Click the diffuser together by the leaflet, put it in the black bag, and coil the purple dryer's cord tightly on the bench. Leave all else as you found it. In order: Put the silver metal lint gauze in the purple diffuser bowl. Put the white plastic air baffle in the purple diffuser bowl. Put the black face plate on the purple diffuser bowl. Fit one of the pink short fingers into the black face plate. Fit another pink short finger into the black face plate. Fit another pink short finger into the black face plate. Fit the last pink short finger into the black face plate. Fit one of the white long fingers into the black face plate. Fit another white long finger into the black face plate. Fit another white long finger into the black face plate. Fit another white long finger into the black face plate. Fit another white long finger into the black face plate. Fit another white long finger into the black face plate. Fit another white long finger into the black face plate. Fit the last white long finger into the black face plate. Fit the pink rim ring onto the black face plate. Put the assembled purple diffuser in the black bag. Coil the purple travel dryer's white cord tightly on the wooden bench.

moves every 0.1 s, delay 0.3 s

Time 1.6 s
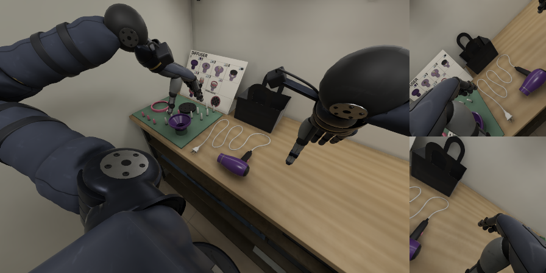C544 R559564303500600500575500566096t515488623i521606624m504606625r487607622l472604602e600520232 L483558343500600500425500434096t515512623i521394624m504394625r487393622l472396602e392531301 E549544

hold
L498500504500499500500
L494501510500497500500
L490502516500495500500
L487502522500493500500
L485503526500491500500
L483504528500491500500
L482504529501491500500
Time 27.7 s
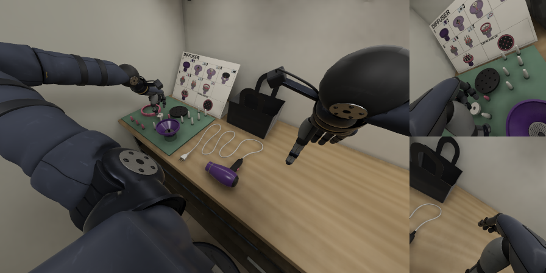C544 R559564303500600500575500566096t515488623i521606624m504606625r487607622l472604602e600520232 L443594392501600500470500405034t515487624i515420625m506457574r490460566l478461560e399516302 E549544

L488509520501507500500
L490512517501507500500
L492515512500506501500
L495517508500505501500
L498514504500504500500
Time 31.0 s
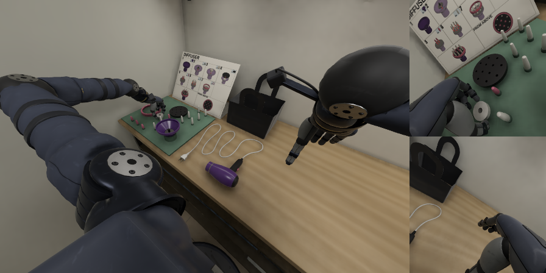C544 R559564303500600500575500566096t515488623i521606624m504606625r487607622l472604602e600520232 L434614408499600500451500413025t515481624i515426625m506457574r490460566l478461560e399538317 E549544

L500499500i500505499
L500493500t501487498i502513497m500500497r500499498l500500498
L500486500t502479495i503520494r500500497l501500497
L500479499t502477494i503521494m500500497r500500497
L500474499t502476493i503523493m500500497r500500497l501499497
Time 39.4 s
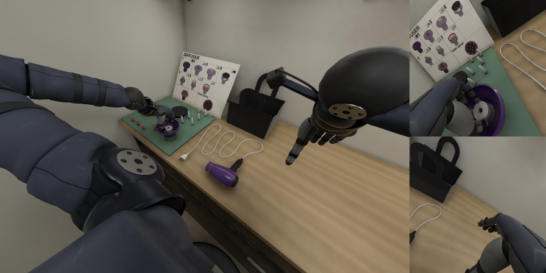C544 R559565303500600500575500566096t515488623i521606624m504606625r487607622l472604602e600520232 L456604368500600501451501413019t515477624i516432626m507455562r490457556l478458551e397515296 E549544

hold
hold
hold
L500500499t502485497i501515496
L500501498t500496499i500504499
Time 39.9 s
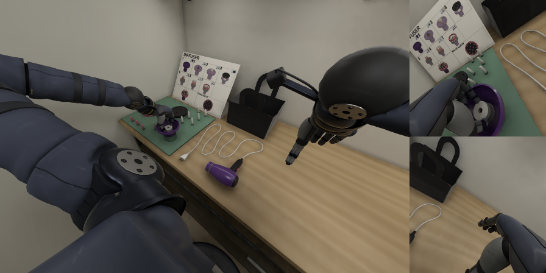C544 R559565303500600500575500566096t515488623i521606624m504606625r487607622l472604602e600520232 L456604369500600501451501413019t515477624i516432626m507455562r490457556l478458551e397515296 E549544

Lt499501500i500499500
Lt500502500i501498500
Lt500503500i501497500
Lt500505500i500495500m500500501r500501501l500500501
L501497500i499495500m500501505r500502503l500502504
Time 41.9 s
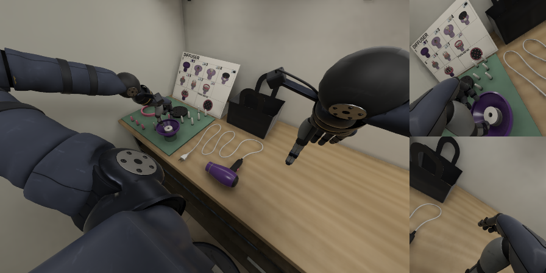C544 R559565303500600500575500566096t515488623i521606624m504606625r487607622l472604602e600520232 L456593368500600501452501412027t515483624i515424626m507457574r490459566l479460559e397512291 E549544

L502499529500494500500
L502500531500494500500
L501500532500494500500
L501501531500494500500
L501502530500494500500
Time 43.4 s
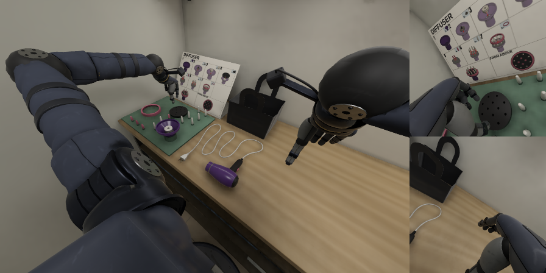C544 R559565303500600500575500566096t515488623i521606624m504606625r487607622l472604602e600520232 L458592415501600499482500402027t515483624i515424626m507457574r490459566l479461560e409529326 E549544

hold
L500501500
hold
hold
hold
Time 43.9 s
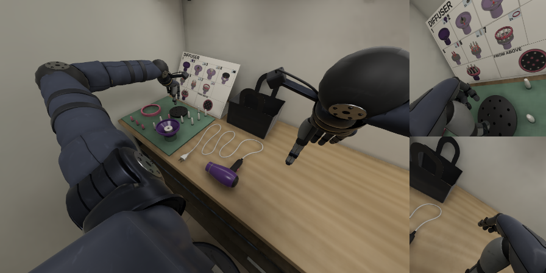C544 R559565303500600500575500566096t515488623i521606624m504606625r487607622l472604602e600520232 L459598420500600500488500401027t515483624i515424626m507457574r490459566l479461560e411536330 E549544

Lt499506501i500491499m499499505r500500501
Lt498523500i501478497m498488524r499499514l500500505
Lt499539493i503460490m497454540r497477541l499493529
Lt500541486i505457483m498423529r497434545l494459545
Lt501531484i505470485m500426508r498415522l489422524
Lt500517487i503486490r500440500l491423494
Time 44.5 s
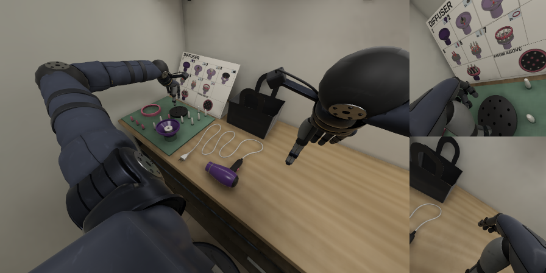C544 R559565303500600500575500566096t515488623i521606624m504606625r487607622l472604602e600520232 L459598420500600500488500401052t514497625i516408624m505451591r490460575l479462563e411536330 E549544

Lt501506493r501475492l496458482
Lt500502497r501489494l502489491
Lt500497503i500503503m500505504r500499502l503503503
L500502499t500489509i500511510m500513510r500509508l503507507
L501505499t500488509l501504504
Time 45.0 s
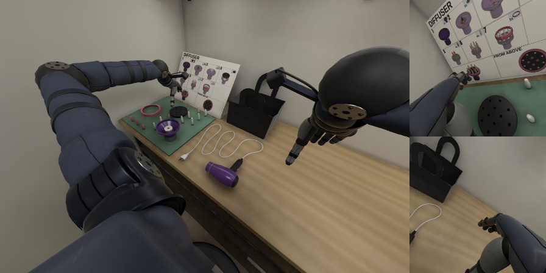C544 R559565303500600500575500566096t515488623i521606624m504606625r487607622l472604602e600520232 L459598420500600500488500401096t515536607i521371607m504370609r487376609l469380589e411536330 E549544

L501509499t500492507i500504504m499500500r500504502l500501500
L501513499t500497502i500501500m500500499r500501501l500501501
L500515499t500505496i500504502m500503502r500501501
L500516500t500502498i500505503m500505504l500501501
L502515500t500499501m500504503
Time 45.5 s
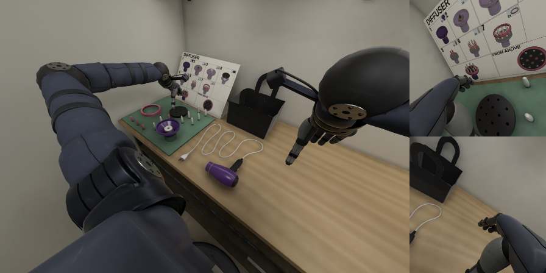C544 R559565303500600500575500566096t515488623i521606624m504606625r487607622l472604602e600520232 L459601420500600500488500401096t515524617i521380616m504379616r488382614l472385594e411536330 E549544

L502515499t500496503
L502516499t500495503i500503501m500502501
L501516500t500488504i500507503m500504501
L501514500t500499500i500499500m500499500
L501512499m500498500
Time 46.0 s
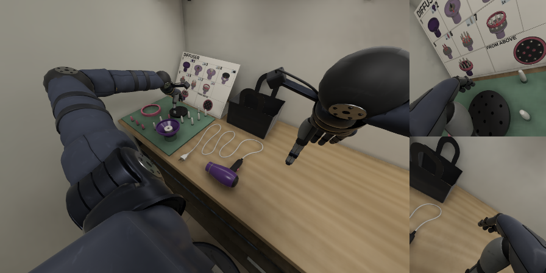C544 R559565303500600500575500566096t515488623i521606624m504606625r487607622l472604602e600520232 L459609420500600500488500401096t515524617i521385618m504384619r488383616l472387596e412539332 E549544

L501508499
L501505499
hold
L500501500
hold
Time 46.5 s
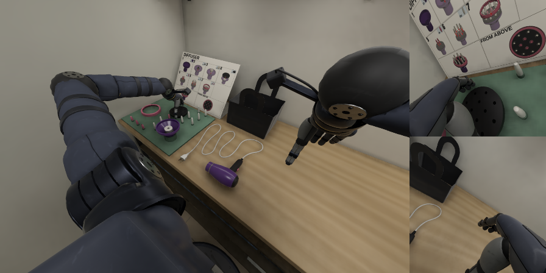C544 R559565303500600500575500566096t515488623i521606624m504606625r487607622l472604602e600520232 L460616420500600500488500401096t515521618i521384619m504383620r488383616l472387596e412542333 E549544

hold
Lt500496502i500506503m500506503r500504503l500504503
L500500500t500496503i500506504r500505503l500505504
Li500506503m500506503r500505503
Li500506503m500505503r500506503l500504503
Lt500494503i500507503m500505502r500505503l500507505
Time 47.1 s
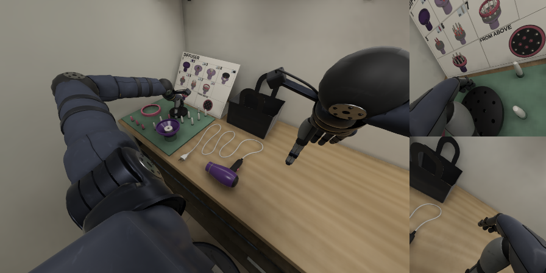C544 R559565303500600500575500566096t515488623i521606624m504606625r487607622l472604602e600520232 L460616420500600500488500401096t515520618i521387620m504386622r488385617l472389597e412543333 E549544

Li501500500m500505502r500505502
Lt500494503i500499500m500505501r500505501
Lt501494502i500502501m500501500r500505500l500502501
Lt501486504i500508503m500503500
L500501500t501477505i500512504m500506501
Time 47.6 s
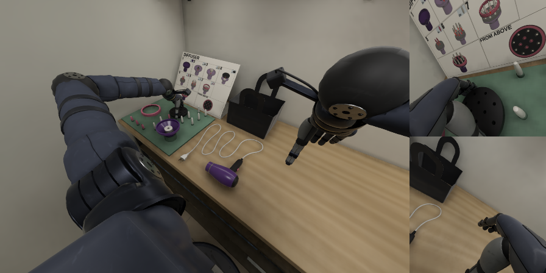C544 R559565303500600500575500566096t515488623i521606624m504606625r487607622l472604602e600520232 L460616420500600500488500401096t515516622i521392623m504393625r488394622l472398603e412543333 E549544

Lt500474505i499513504m500508501r500504501
Lt500473506i499514504m500510501
Lt500473506i499515504r500504501l500502501
Lm500510501
hold
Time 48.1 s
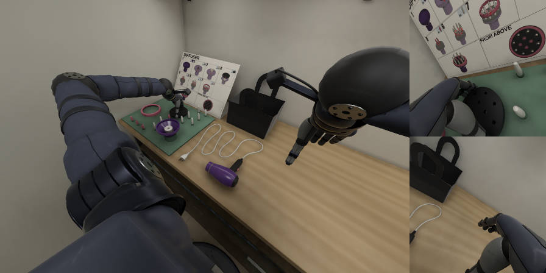C544 R559565303500600500575500566096t515488623i521606624m504606625r487607622l472604602e600520232 L460616420500600500488500401096t515513622i521394624m504394625r488397621l472399604e412543333 E549544

L500499500
L500497500
L500493500
L500488500
L500485500
L500483500
L500483500
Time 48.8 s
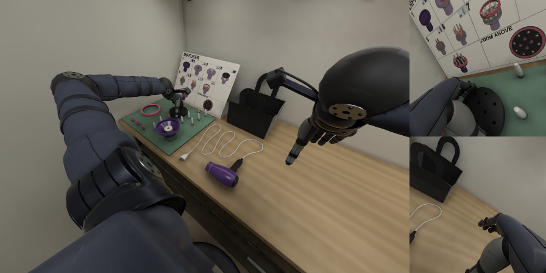C545 R559565303500600500575500566096t515488623i521606624m504606625r487607622l472604602e600520232 L460615420500600500488500401096t515513623i521394624m504394625r487398622l472401605e412542333 E549544

L501485499t499472505i499513504
L500491499
L500497500
hold
hold
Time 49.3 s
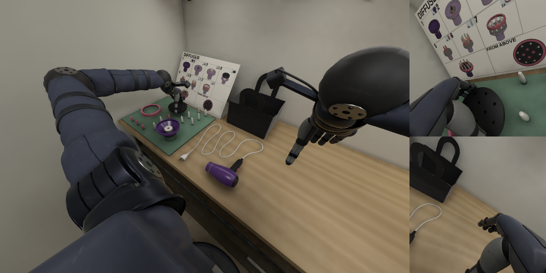C544 R559565303500600500575500566096t515488623i521606624m504606625r487607622l472604602e600520232 L460607420500600500488500401096t515513623i521394624m504394625r487398622l472401605e411539332 E549544

L500494499
L500487498
L500480498
L500478497
L500476496
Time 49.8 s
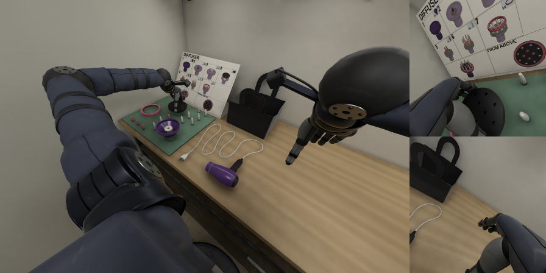C545 R559565303500600500575500566096t515488623i521606624m504606625r487607622l472604602e600520232 L460605420500600500488500401096t514513623i521395624m504394625r487398622l472401605e411538331 E549544

L500477494
L499481489
L498486483
L498492477
L499497473e495476483
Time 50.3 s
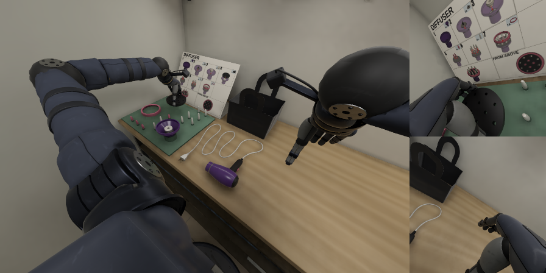C544 R559565303500600500575500566096t515488623i521606624m504606625r487607622l472604602e600520232 L460594418500600500488500401096t514513623i521395624m504394625r487398622l472401605e410533329 E549544

L499499471
L498499471499501500500
L498500471t499473505i499512503m501510501r501504501
L497500471
L497500470
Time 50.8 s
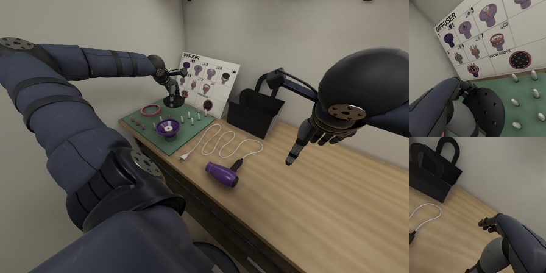C544 R559565303500600500575500566096t515488623i521606624m504606625r487607622l472604602e600520232 L459590407500600500488500401096t514513623i521395624m504394625r487398622l472401605e407522320 E549544

L497499470
L497499471
L498499472
L498500472
L499500472
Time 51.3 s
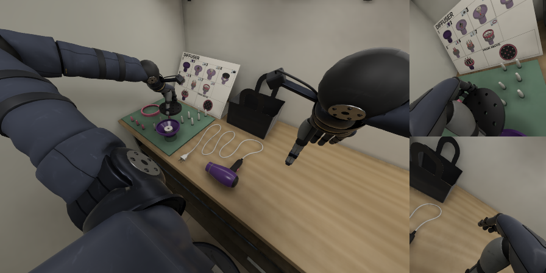C544 R559565303500600500575500566096t515488623i521606624m504606625r487607622l472604602e600520232 L458590389500600500487500401096t514514622i521396625m504395625r488399622l472401605e404513309 E549544

L499500474
L498502476
L499504481
L500507486
L500508492
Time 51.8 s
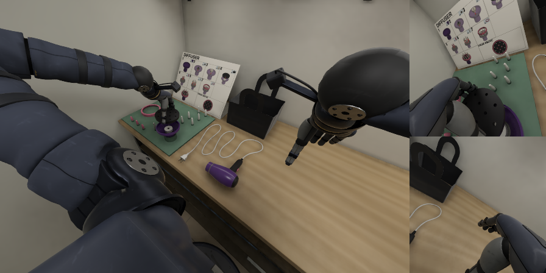C544 R559565303500600500575500566096t515488623i521606624m504606625r487607622l472604602e600520232 L457590374500600500487500401096t514514622i521396625m504395625r488399622l472401605e402508298 E549544

L500508497i499510503m501508501
hold
L500502500
L500500500
hold
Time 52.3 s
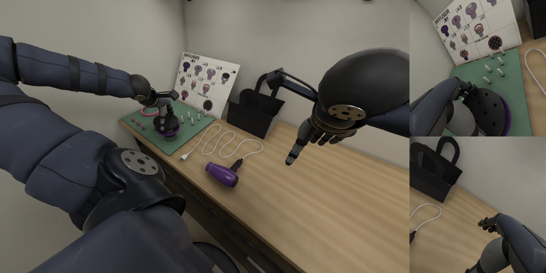C544 R559565303500600500575500566096t515488623i521606624m504606625r487607622l472604602e600520232 L457594368500600500487500401096t514514622i521396625m504395625r488399622l472401605e400508295 E549544

hold
L500500500
L500500500500500499500
L500501500
L500502500499500498500
L501502500499500497500
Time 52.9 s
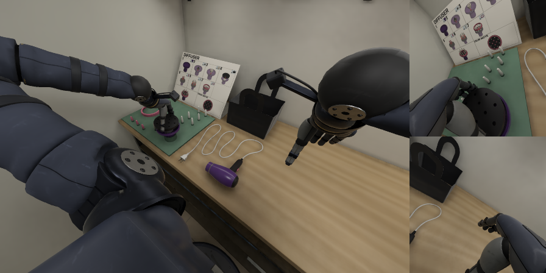C544 R559565303500600500575500566096t515488623i521606624m504606625r487607622l472604602e600520232 L457594368500600499487500401096t514514622i521395625m504395626r488398622l472401605e400509295 E549544

L501501500500500497500t501472505m501509501
L500501500
L500501499500500499500
hold
hold
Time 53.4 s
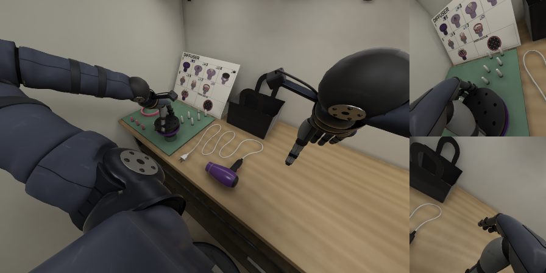C544 R559565303500600500575500566096t515488623i521606624m504606625r487607622l472604602e600520232 L457595368504600499487499401096t514513623i521395624m504395626r488398622l472401605e400510295 E549544

L500499500
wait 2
L500501500
L500503500
L500504500
L500503500
L500503500
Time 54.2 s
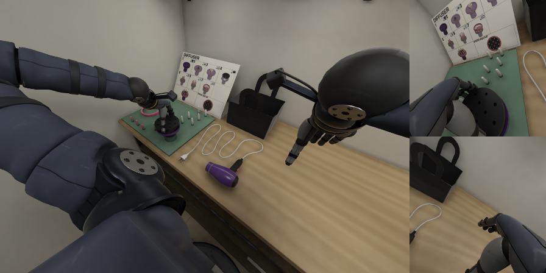C544 R559565303500600500575500566096t515488623i521606624m504606625r487607622l472604602e600520232 L457595368505600499487499401096t515513623i521395624m504395626r488398622l472401605e399510295 E549544

L501503499t499473505i498510503
L500503499
L500503500
L500503500
L500503500
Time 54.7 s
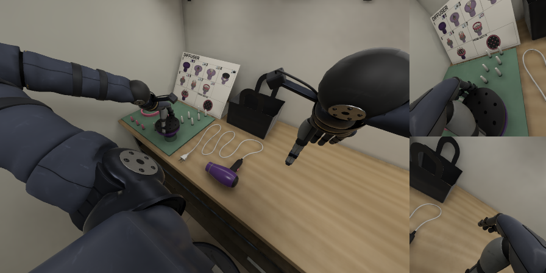C544 R559565303500600500575500566096t515488623i521606624m504606625r487607622l472604602e600520232 L457597368505600499487499401096t515513623i521395624m504395626r488398622l472401605e399511296 E549544

L500504500
hold
hold
L500504500
L500504500
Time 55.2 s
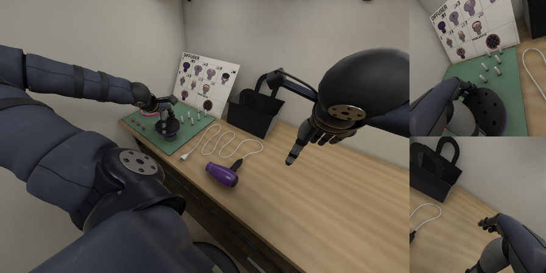C544 R559565303500600500575500566096t515488623i521606624m504606625r487607622l472604602e600520232 L457599368505600499487500401096t515514622i521395624m504395626r488398622l472401605e399512297 E549544

L500505500
L500506500
L500506500499499501500
L500507500
Li499509503m500509501
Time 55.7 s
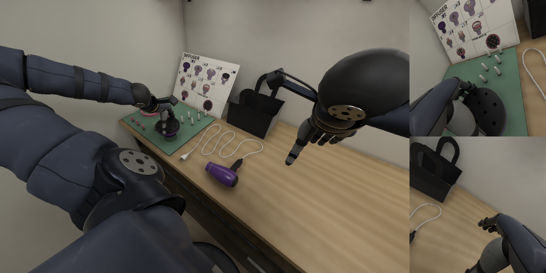C544 R559565303500600500575500566096t515488623i521606624m504606625r487607622l472604602e600520232 L457599368505600499487500401096t515514622i521395624m504395626r488398622l472401605e399512297 E549544

L499508500
hold
L499507500499500501500
L500501502500500500500
hold
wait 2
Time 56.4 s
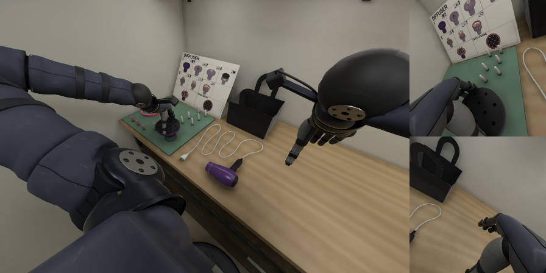C544 R559565303500600500575500566096t515488623i521606624m504606625r487607622l472604602e600520233 L457599368504600500488500401096t514514622i521395624m504395625r488398622l472401605e399512298 E549544

hold
hold
L500500501
L500498501
L500497500
L500496500
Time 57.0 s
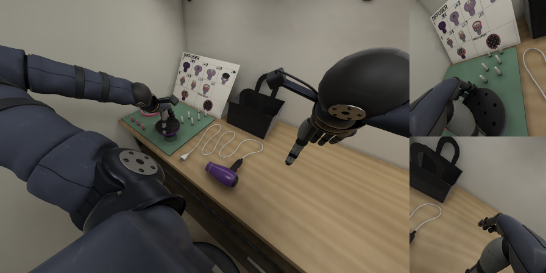C544 R559565303500600500575500566096t515488623i521606624m504606625r487607622l472604602e600520232 L457599368504600499488500401096t514514622i521395625m504395626r488399622l472401605e399512297 E549544

hold
hold
hold
hold
hold
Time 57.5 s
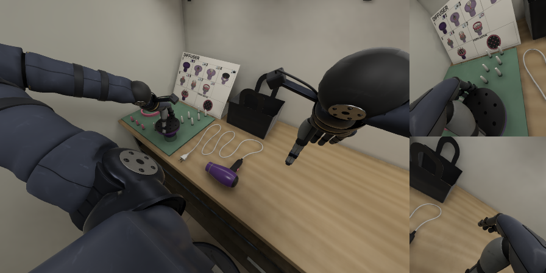C544 R559565303500600500575500566096t515488623i521606624m504606625r487607622l472604602e600520232 L457598368504600499488500401096t514514622i521395625m504395626r488398622l472401605e399512296 E549544

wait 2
L500500500500496500500
L500500500500492500500
L500499500500488500500
L499499501501486500500
L499500501501486500500t501472505i499508502r500504501
L500501501500488500500
L500503501500491501500
